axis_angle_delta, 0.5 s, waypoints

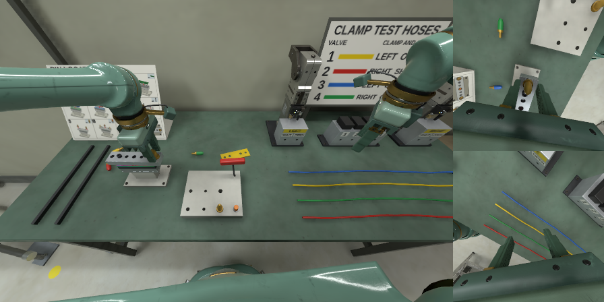R 401 -404 201, 0 -1 -100, 69 -72 0, 61. L 456 185 145, 0 0 -100, -100 10 0, 33. Base. Camera 149 -7 502, 63 -6 -77, -10 -100 0

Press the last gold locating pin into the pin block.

right position: 0.0 0.0 0.0; rotation: 0.88 -0.35 -0.32 0.1
left position: 0.1 -0.1 2.0; rotation: 0.57 0.82 0.01 0.1
base: 0.0 0.0 0.0
